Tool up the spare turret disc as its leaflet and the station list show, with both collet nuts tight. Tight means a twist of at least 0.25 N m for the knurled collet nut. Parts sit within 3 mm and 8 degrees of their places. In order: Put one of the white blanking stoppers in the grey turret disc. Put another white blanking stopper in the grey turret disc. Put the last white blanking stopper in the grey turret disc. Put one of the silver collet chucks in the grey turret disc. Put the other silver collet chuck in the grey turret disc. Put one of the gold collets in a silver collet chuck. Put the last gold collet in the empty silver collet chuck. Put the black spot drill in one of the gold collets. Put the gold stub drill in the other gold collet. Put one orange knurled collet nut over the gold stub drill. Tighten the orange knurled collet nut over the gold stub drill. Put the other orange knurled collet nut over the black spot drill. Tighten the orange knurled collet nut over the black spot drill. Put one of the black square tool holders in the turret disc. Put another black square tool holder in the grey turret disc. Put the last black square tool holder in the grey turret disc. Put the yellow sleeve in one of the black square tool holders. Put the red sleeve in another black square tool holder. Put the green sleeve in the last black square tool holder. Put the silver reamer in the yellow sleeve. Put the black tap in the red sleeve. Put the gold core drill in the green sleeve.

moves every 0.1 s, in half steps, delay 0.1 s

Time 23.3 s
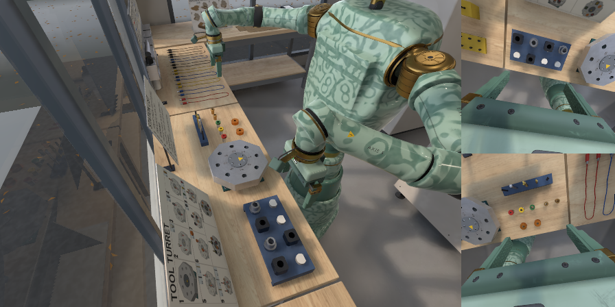C547 R480627504500600500471500596110e530584555 L541628338500600500472500596110e608585313

R500554500e498540504 L500554500e500540496
R500546500e496536504 L500546500e498536496
R500542500e496538502 L502542500502500498500e498536496
R500538500e496536502 L502538500e498534496
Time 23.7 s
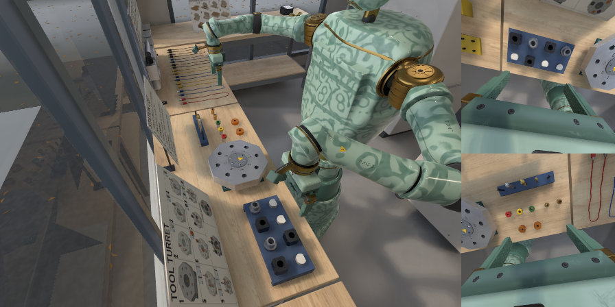C547 R480638504500600500471500596110e530592556 L541638338500600500472500596110e608592312

R500538500e496534502 L500538500500500500500e498534496
R502536502e496534504 L500536502e498534496
R502538502e496536504 L500538502e498536496
R500538500e494536502 L500538500e498538496
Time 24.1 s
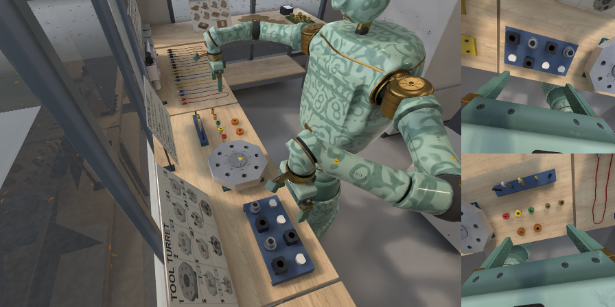C547 R480646504500600500471500596110e529600557 L541646338501600500472500596110e608600311

R500536500e494536502 L500536498e498538494
R502540500e494540502 L502540500e498540494
R502546500e494544502 L502544502e498542494
R500544500e494542502 L500544500e498542494
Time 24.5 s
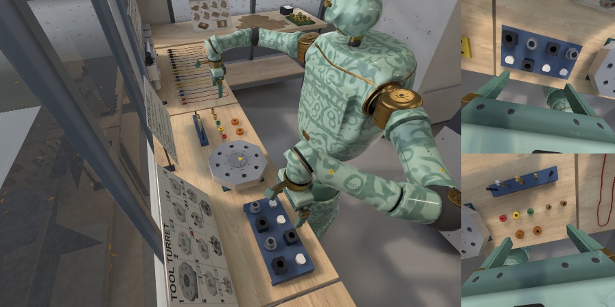C547 R480654504500600500471500596110e528608558 L541655338500600500472500596110e607608310

R500542500e494542502 L500542500e498542494
R502538500e494540504 L502540500e498540494
R502538502e494540504 L502538500e498540494
R502532502e494540504 L502532502e498540494
